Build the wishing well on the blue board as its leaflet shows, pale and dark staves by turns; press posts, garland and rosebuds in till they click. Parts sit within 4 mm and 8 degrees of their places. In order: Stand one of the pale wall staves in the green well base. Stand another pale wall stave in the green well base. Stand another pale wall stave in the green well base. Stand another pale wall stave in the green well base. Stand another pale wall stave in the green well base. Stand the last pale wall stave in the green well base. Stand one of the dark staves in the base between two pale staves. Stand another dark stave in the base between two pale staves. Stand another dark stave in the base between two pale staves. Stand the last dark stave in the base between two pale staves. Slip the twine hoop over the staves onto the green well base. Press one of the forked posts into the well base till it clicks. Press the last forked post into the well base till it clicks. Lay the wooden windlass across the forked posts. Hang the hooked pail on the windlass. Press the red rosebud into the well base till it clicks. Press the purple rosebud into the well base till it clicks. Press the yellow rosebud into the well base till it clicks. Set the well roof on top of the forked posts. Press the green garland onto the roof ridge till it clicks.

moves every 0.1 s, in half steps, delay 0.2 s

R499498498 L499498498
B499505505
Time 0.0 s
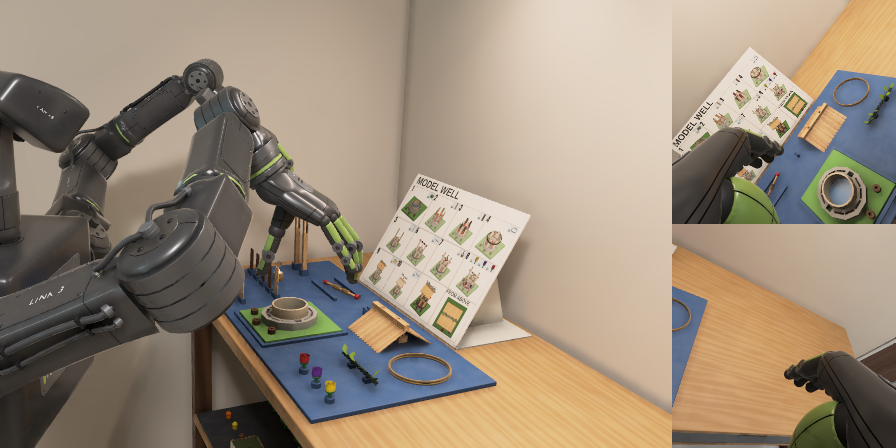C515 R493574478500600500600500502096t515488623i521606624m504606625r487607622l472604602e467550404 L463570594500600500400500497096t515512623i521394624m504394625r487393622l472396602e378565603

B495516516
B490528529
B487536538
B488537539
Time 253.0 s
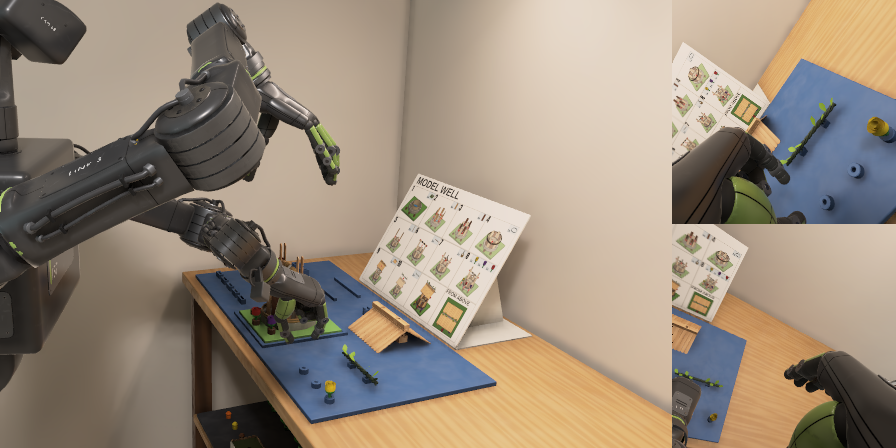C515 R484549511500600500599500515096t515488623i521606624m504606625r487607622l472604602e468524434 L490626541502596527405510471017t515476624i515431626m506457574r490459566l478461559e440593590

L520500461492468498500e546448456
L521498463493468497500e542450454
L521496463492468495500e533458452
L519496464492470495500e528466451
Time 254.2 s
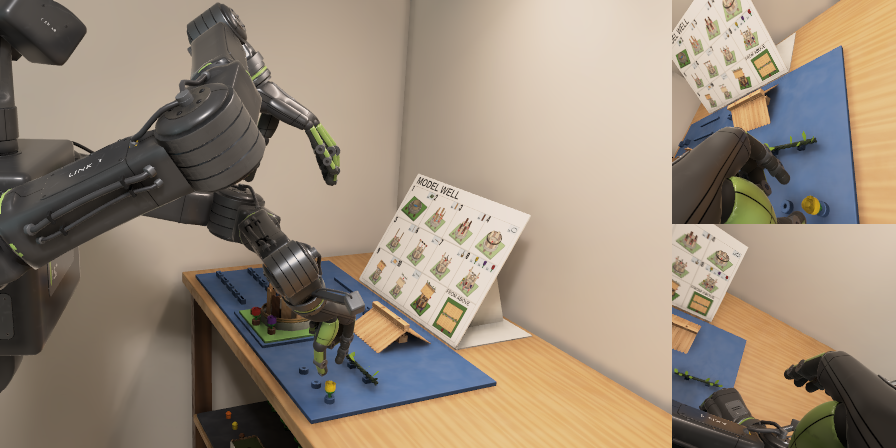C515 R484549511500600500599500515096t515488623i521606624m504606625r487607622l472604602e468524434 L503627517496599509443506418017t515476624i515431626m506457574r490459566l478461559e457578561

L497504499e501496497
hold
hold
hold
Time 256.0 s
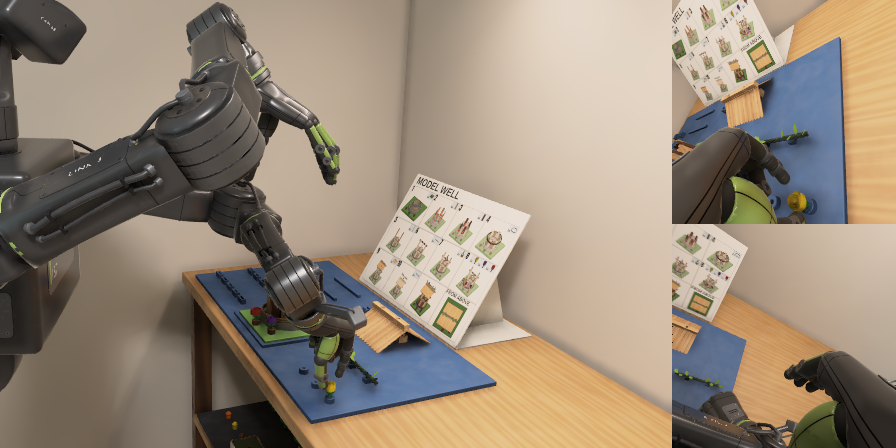C515 R484548511500600500599500515096t515488623i521606624m504606625r487607622l472604602e468524434 L503633517497600508446505416017t515476624i515431626m506457574r490459566l478461559e458575560

L498508501e502494496
L496506500e501498497
L497502499
L498502501
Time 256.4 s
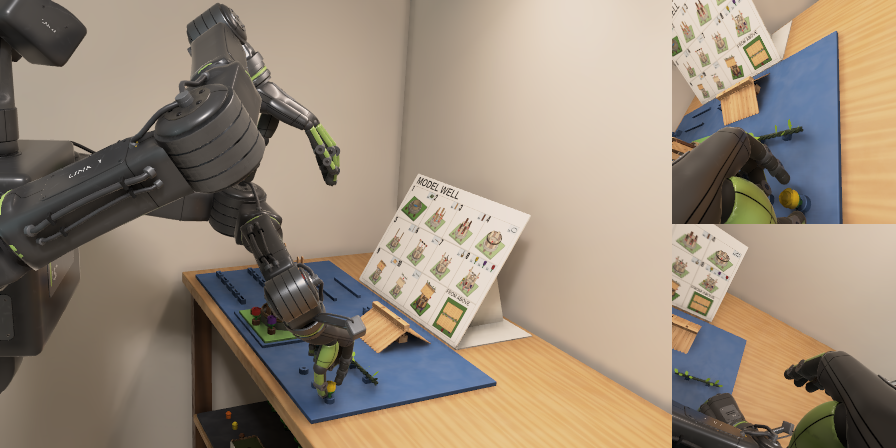C515 R484549511500600500599500515096t515488623i521606624m504606625r487607622l472604602e468525434 L503636517497600508446505416017t515476624i515431626m506457574r490459566l478461559e458574560

hold
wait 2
Lt500496501i500506500
hold
Lt500496500i500506500
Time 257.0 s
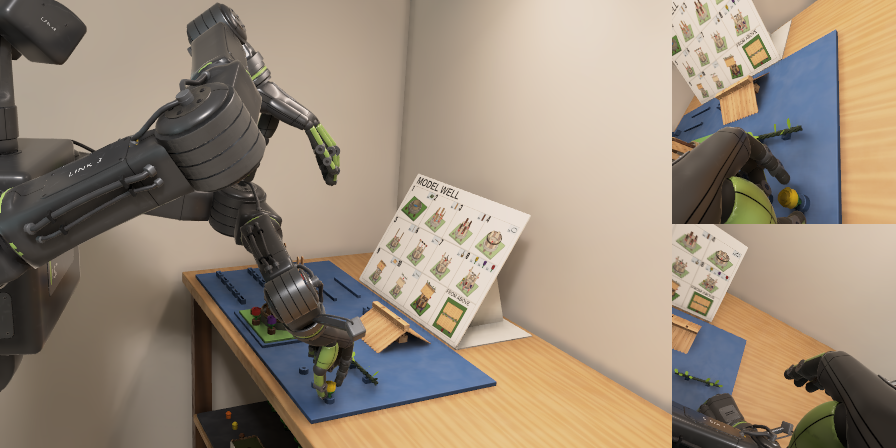C515 R484549511500600500599500515096t515488623i521606624m504606625r487607622l472604602e468524434 L503637517497600508446505416017t515476624i515431626m506457574r490459566l478461559e458574560

Lt500494500i501507500
Lt500494500i501506500
Lt500495500i501507500
Lt500496498i500505498m500500499
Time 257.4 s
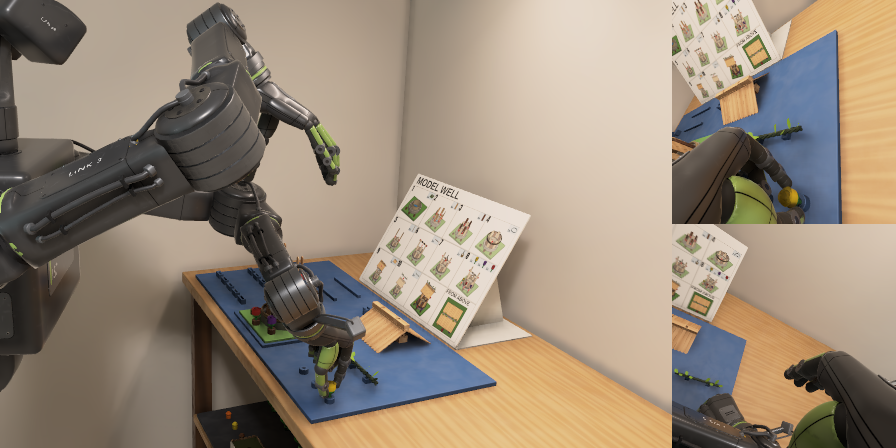C515 R484549511500600500599500515096t515488623i521606624m504606625r487607622l472604602e468524434 L503637517497600508446505416008t515471625i516438626m506457574r490459566l478461559e458574560

Lt501494498i501507497m500500497r500500498l501500498
Lr500500497
Lt501493498m500500497l501500497
Lm500500497r500500497
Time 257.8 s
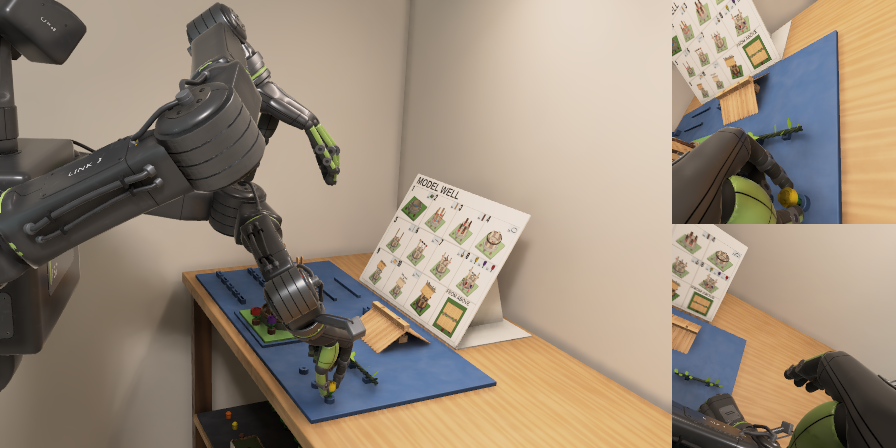C515 R484549511500600500599500515096t515488623i521606624m504606625r487607622l472604602e468524434 L503637517497600508446505416006t515470625i516441626m506457573r490459565l479461559e458574560

Lt501494498m500500497r500500497l500500498
hold
L497496499m500500497r500499498l500499498
L497492499
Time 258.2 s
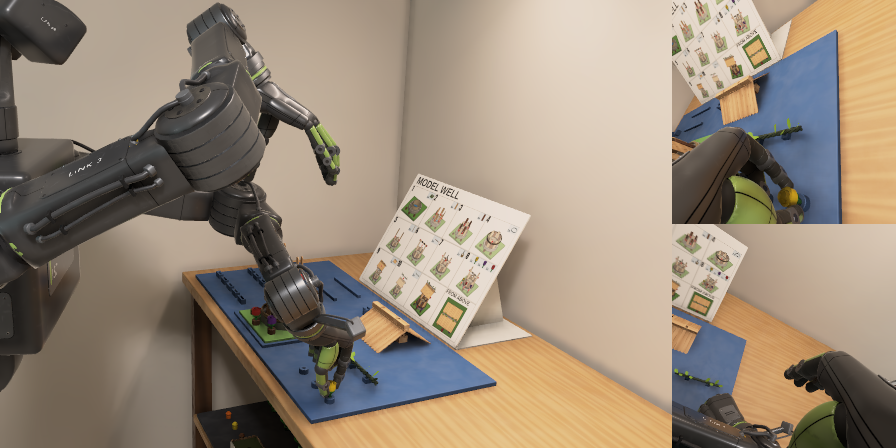C515 R484549511500600500599500515096t515488623i521606624m504606625r487607622l472604602e468524434 L503637517497600508446505416006t515470624i516441625m507456569r490460561l479461555e458574560

L497486499
L498482501
L498480501
L497480499
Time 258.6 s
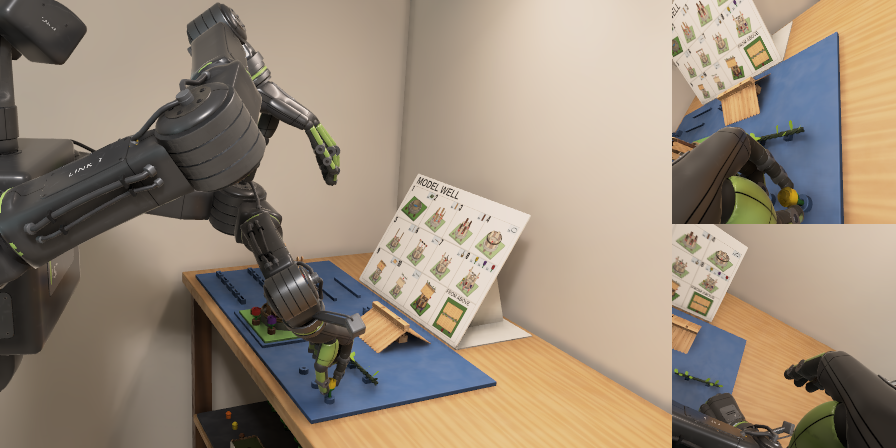C515 R484549511500600500599500515096t515488623i521606624m504606625r487607622l472604602e468524434 L503635517497600508446505416006t515470624i516441625m507456567r490459560l479460554e458574560

L497482499
L500484500e503482498
L500490500e504482495
L497494499
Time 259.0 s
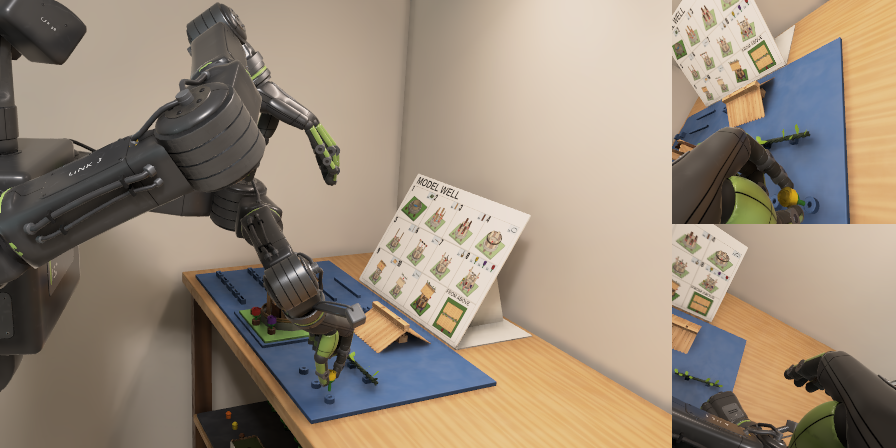C515 R484549511500600500599500515096t515488623i521606624m504606625r487607622l472604602e468524434 L503631517497600508446505416006t515470624i516441625m507456567r490459560l479460554e458572560

hold
hold
hold
L496498505
L490498511
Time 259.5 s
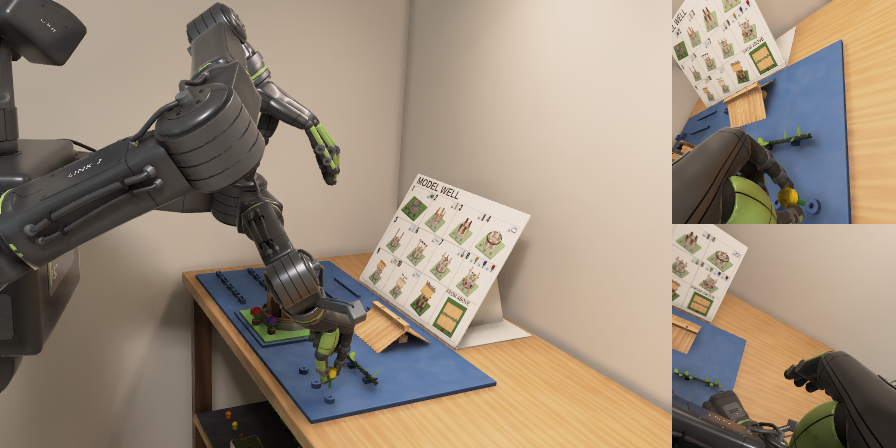C515 R484549511500600500599500515096t515488623i521606624m504606625r487607622l472604602e468524434 L503631517497600508446505416006t515470624i516441625m507456567r490459559l479460554e459570560

L484496520e499486517
L480494527e497474525
L474494533e494480535
L469494541
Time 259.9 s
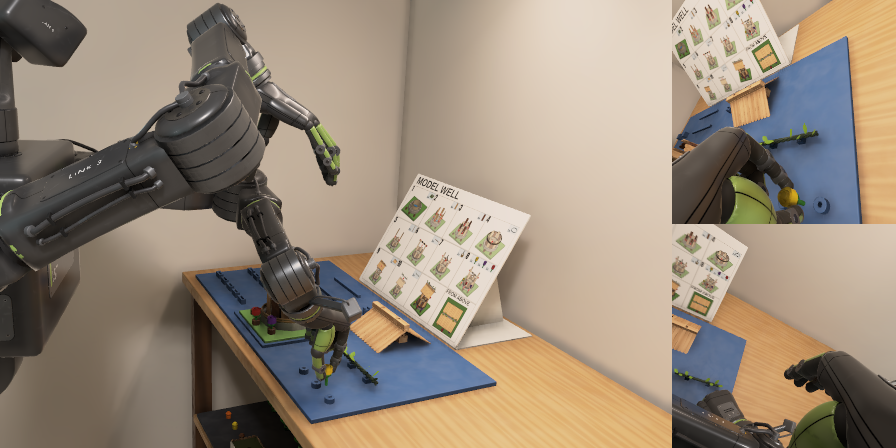C515 R484549511500600500599500515096t515488623i521606624m504606625r487607622l472604602e468525434 L501630520497600508446506416006t515470624i516441625m507456567r490459559l479460554e459568563

L465494549e484488553
L462490555e484466553
L459492558499500503500e480448551
Re500504500 L454494558e477460553
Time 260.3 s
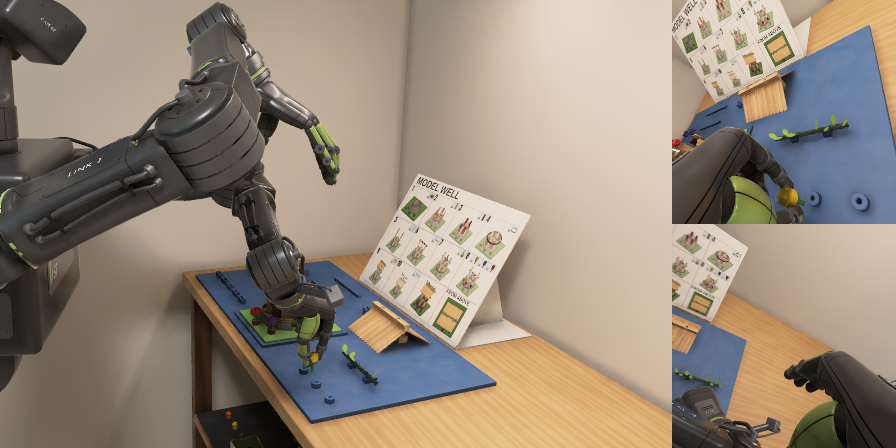C515 R484548511500600500599500515096t515488623i521606624m504606625r487607622l472604602e468524434 L494629530497600508446505416006t515470624i516441625m507456567r490459559l479460554e456565572

L458484556t502493499i500505499e472472556
L461486558
L461488558
L465480556
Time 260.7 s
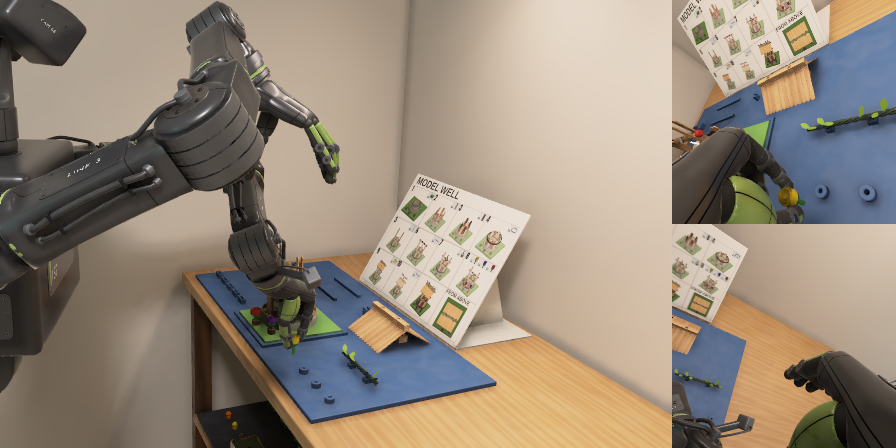C515 R484548511500600501599500515096t515488623i521606624m504606625r487607622l472604602e468524434 L487627541497600508446505416006t515470624i516441625m507456567r490459559l479460554e451556584

L463482557
L462482555e455484553
L465484556e453484552
L466486558e449490550
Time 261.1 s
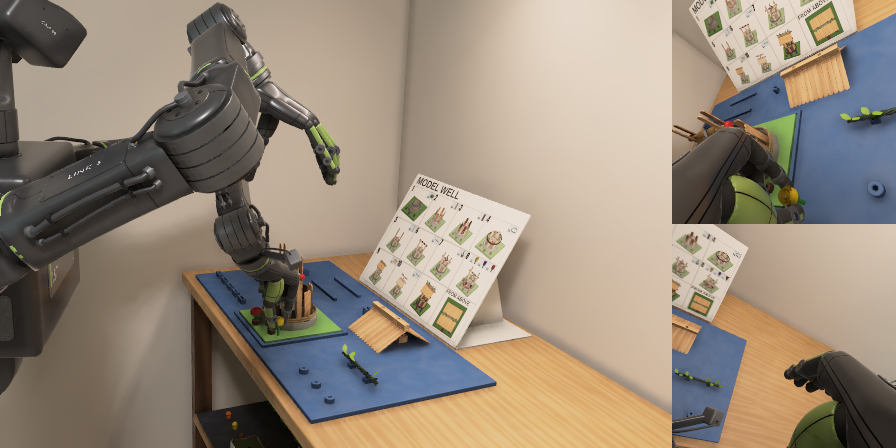C515 R484549511500600500599500515096t515488623i521606624m504606625r487607622l472604602e468525434 L478624555496600508446504416005t516469625i515440626m507456566r490459559l479460554e442554597

L464490559e443496551
L465494561e437500550
L468496561e433502548
L468498561e430504543
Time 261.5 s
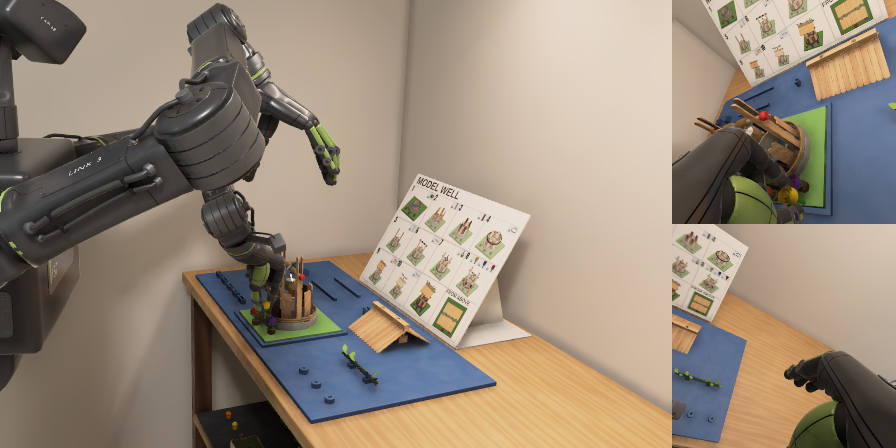C515 R484549511500600500599500515096t515488623i521606624m504606625r487607622l472604602e468524434 L470622569496600508446504416005t516469625i515440626m507456566r490459559l479460554e431551609

L469496563t500495498e425510542
L471498562e421518539
L477500560e425516532
L482504561
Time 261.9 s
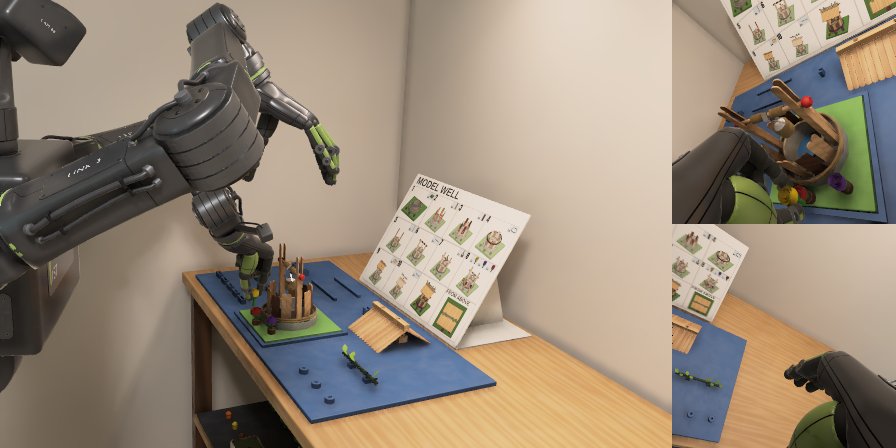C515 R484548511500600500599500515096t515488623i521606624m504606625r487607622l472604602e468524434 L464622583496600508446504416006t516469624i515440626m507456566r490459559l479460554e415553619

L495504555
L503506548
L507512536
L506518524
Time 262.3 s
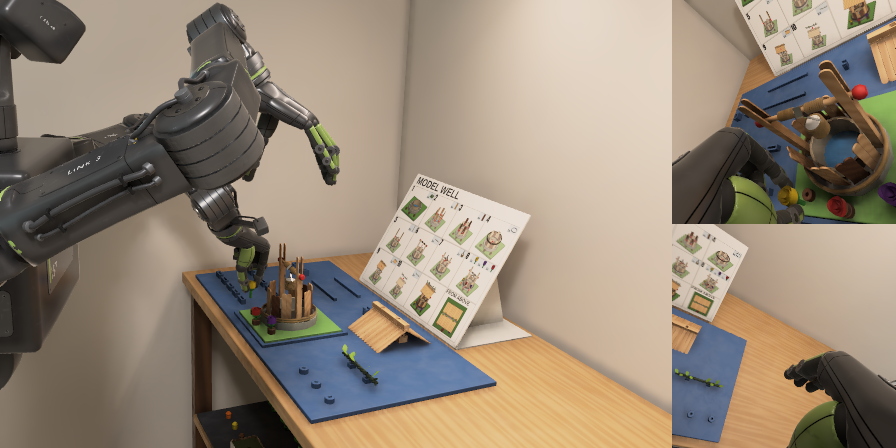C515 R484549511500600500599500515096t515488623i521606624m504606625r487607622l472604602e468524434 L461623596496600508446504416006t516469624i516440626m507456566r490459559l479460554e400556625

L503522512
L499520503
L499514498
L498508497
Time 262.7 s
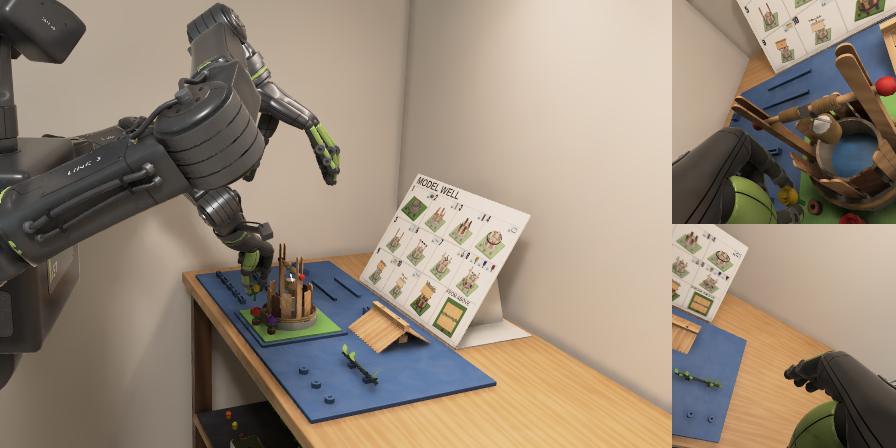C515 R484549511500600500599500515096t515488623i521606624m504606625r487607622l472604602e468524434 L463628601496600508446504416006t516469624i516440626m507456566r490459559l479460554e396558626

hold
hold
L499498498t499494499i501506498
hold
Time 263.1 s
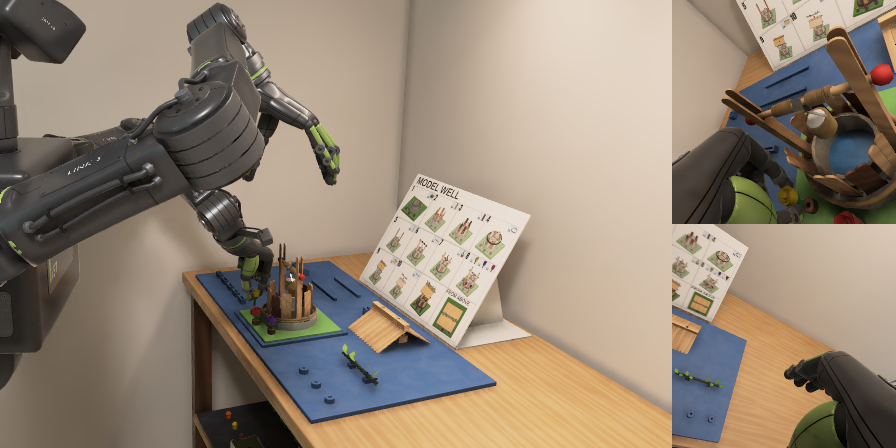C515 R484549511500600500599500515096t515488623i521606624m504606625r487607622l472604602e468524434 L463630601496600508446504416006t516469624i516440626m507456566r490459559l479460554e397558626

hold
hold
L498496497
L498496494
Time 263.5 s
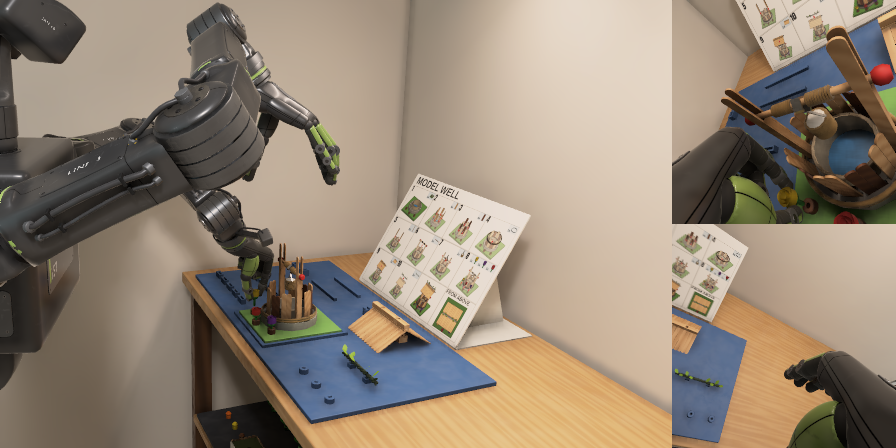C515 R484549511500600500599500515096t515488623i521606624m504606625r487607622l472604602e468524434 L463630601496600508446504416006t514469624i516441626m507456566r490459559l479460554e397558626

hold
hold
hold
L499500498
L499502498t502494499
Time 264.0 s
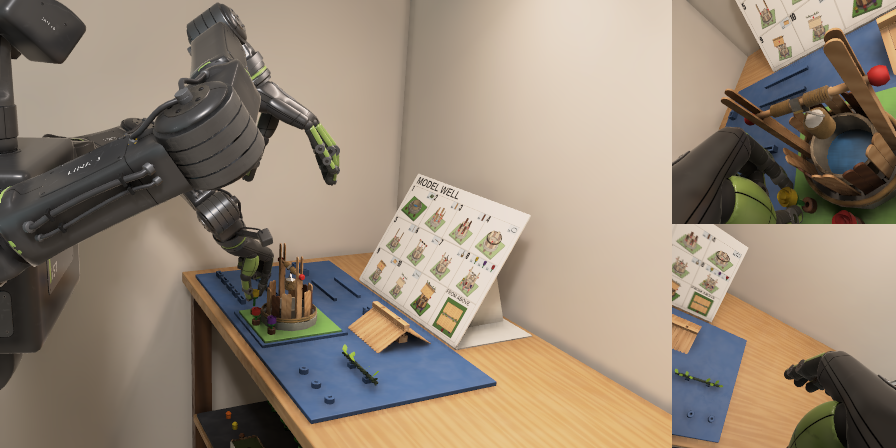C515 R484549511500600500599500515096t515488623i521606624m504606625r487607622l472604602e468524434 L463630600496600508446504416006t514469624i516441625m507456566r490459559l479460554e397558626

L499504498
L499506498
L498506497
L498506497
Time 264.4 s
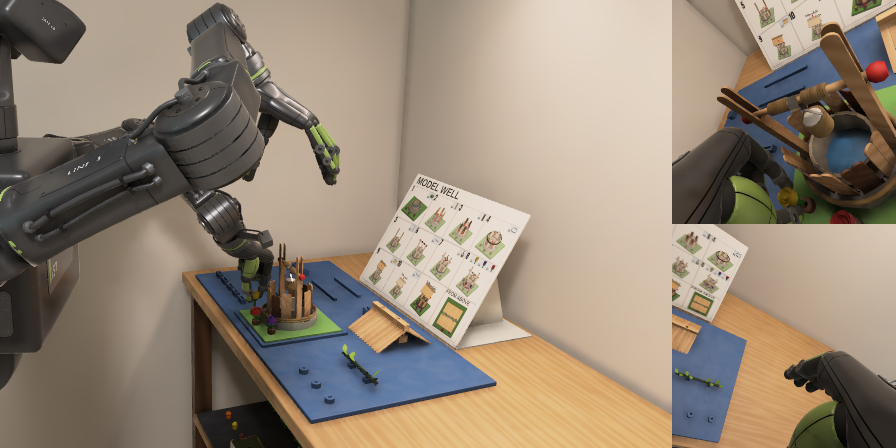C515 R484549511500600500599500515096t515488623i521606624m504606625r487607622l472604602e468524434 L463631601496600508446504416006t515470625i516441625m507456566r490459559l479460554e398559625

L499506498
hold
L499500498
hold
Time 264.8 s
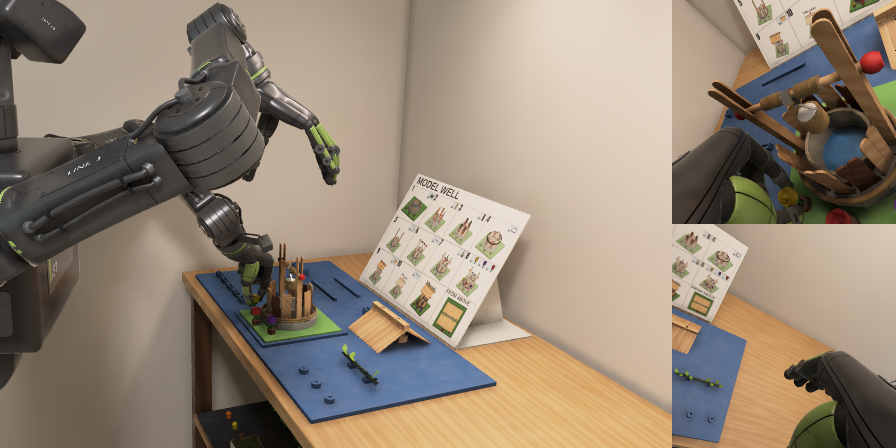C515 R484549511500600500599500515096t515488623i521606624m504606625r487607622l472604602e468524434 L463633600496600508446504416006t515470625i516441625m507456566r490459559l479460554e398559625

hold
hold
L498498497t502489497i502509497
L498500497t502483495i502515495m500499499r499499499l500499499
L498502497t502482494i502516494m500499498r499499498l500499498
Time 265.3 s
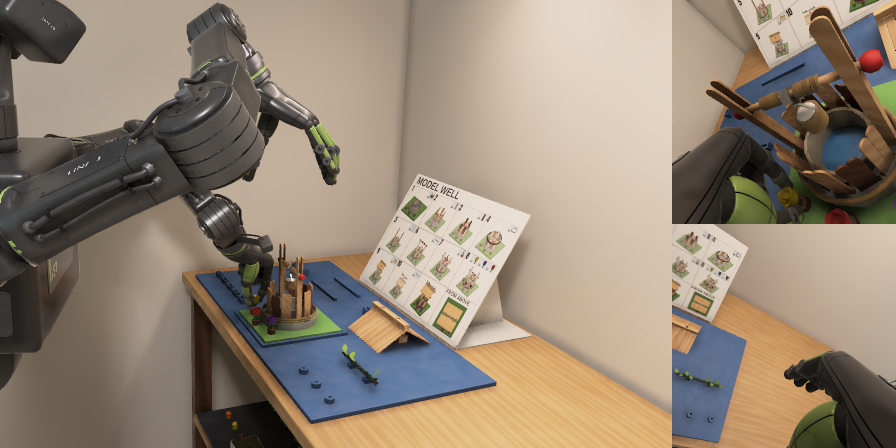C515 R484549511500600500599500515096t515488623i521606624m504606625r487607622l472604602e468524434 L463633600496600508446504416006t515470625i516441625m507456566r490459559l479460554e398559625

L499504498i503517494m500499498r500499498
L499504498m500499498r500499498l500500498
L499504498r500499498
L498504497m500500499
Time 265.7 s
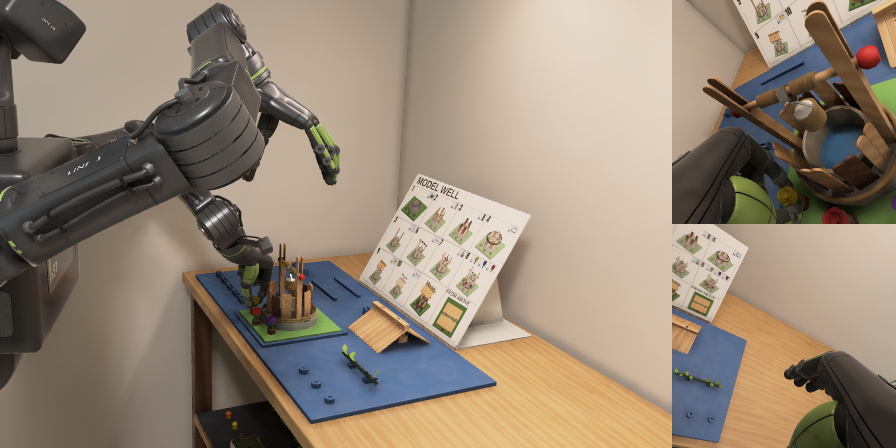C515 R484549511500600500599500515096t515488623i521606624m504606625r487607622l472604602e468524434 L463634600496600508446504416005t515468624i516441625m507455565r490458558l479459552e399560625

L498504497
Lt505483495m500500499
hold
hold
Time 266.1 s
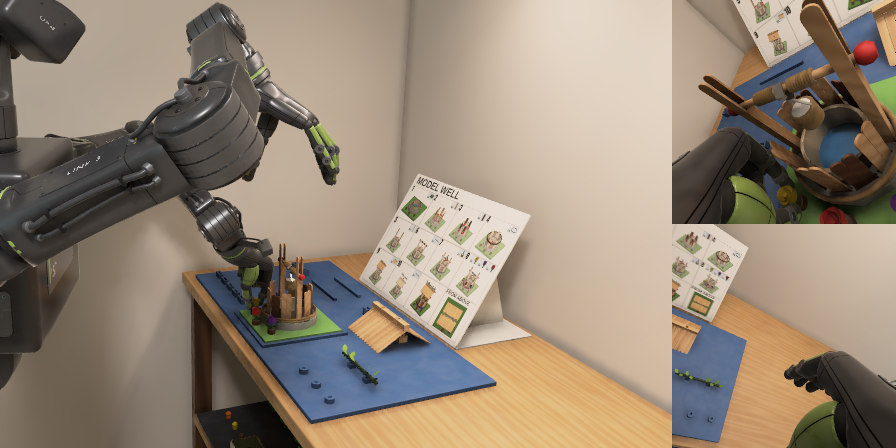C515 R484549511500600500599500515096t515488623i521606624m504606625r487607622l472604602e468524434 L463635600496600508446505416004t514467624i517441626m507455563r490457556l478459551e399560625

L497500499
L496498498
L498496497
L499494498
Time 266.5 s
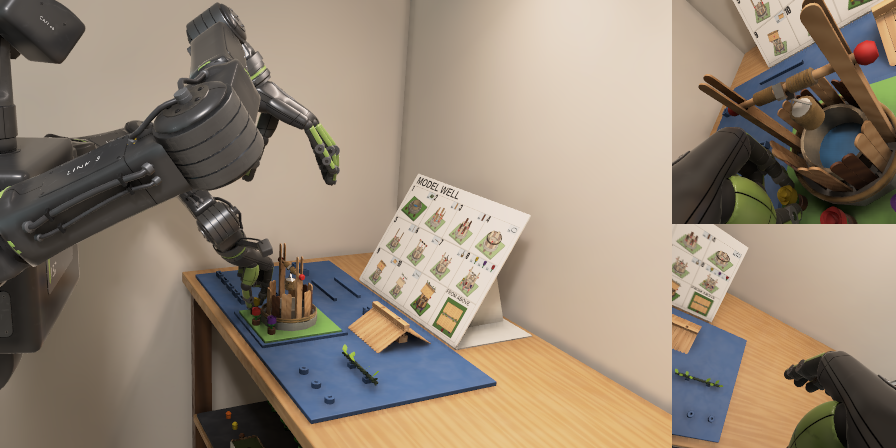C515 R484549511500600500599500515096t515488623i521606624m504606625r487607622l472604602e468524434 L463635600496600508446505416005t515468624i517441626m507455563r490457556l478459551e399560625

L499492498
L499490498
hold
hold
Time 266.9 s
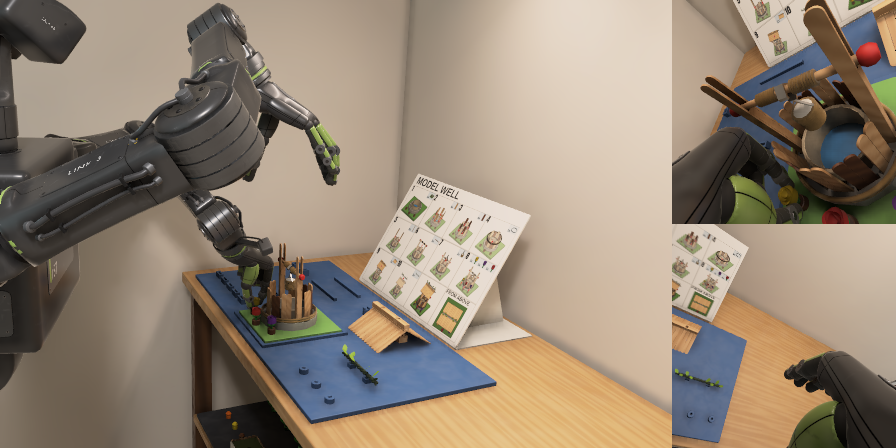C515 R484549511500600500599500515096t515488623i521606624m504606625r487607622l472604602e468524434 L463634600496600508446504416005t515468624i517441626m507455563r490457556l478459551e399560625

hold
L499494498
Re499500503 L498490497e500490500
L498486497
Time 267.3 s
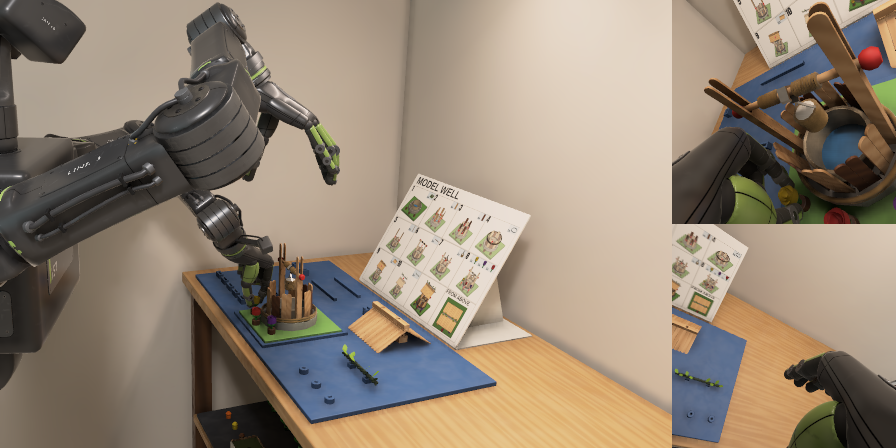C515 R484549511500600500599500515096t515488623i521606624m504606625r487607622l472604602e468524434 L463633600496600508446504416005t515468624i517441626m507455563r490457556l478459551e398560625

L498484497
L499486498t505483494
L499488498
hold
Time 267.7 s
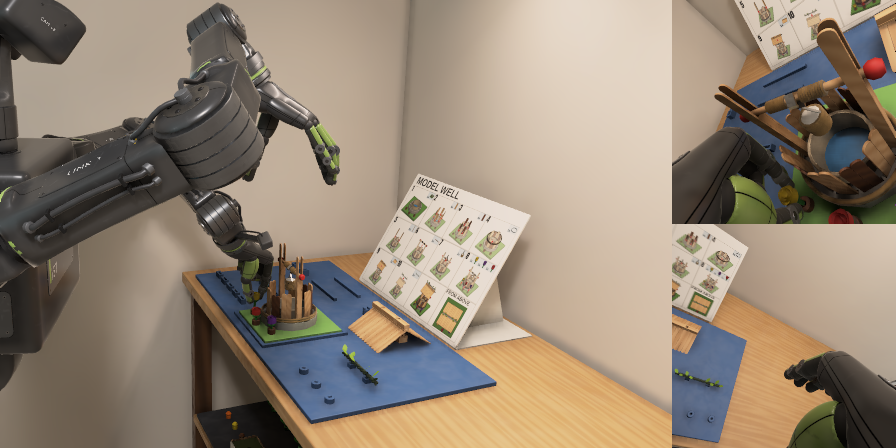C515 R484549511500600500599500515096t515488623i521606624m504606625r487607622l472604602e468524434 L463631600496600508446504416005t516468624i517441626m507455563r490457556l478459551e398558625

hold
hold
L496498498501500497500
L493500497500500493500
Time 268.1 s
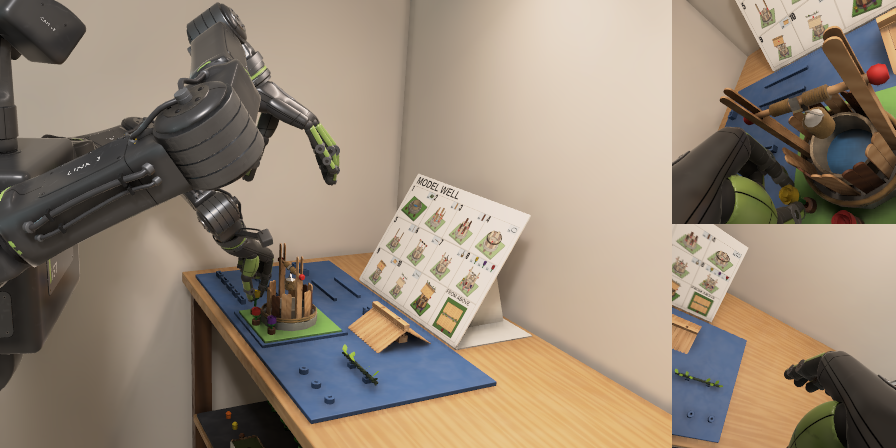C515 R484549511500600500599500515096t515488623i521606624m504606625r487607622l472604602e468524434 L463630600496600508446504416005t518468624i517441626m507455563r490457556l478459551e398558625

L493502497502500492500t501483494
L494504499
L496506498501500497500
L498506497
